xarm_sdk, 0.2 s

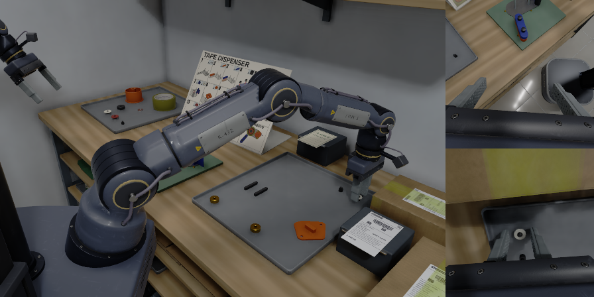R 308 -761 25, 0 0 -100, -68 74 0, 35. L 538 171 225, -2 -57 -82, -100 4 0, 110. Base. Camera -522 -411 607, 88 3 -47, 3 -100 0
right.set_servo_cartesian([307.8, -761.3, 24.6, 180.0, 0.1, -137.5])
right.set_gripper_position(267)
left.set_servo_cartesian([538.0, 171.1, 225.2, 180.0, -35.0, -92.0])
left.set_gripper_position(850)
base.move(0.0, 0.0, 0.0)

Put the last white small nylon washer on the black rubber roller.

right.set_servo_cartesian([308.3, -762.1, 24.4, 180.1, 0.1, -137.5])
right.set_gripper_position(73)
left.set_servo_cartesian([538.0, 170.9, 225.2, 180.0, -35.0, -92.1])
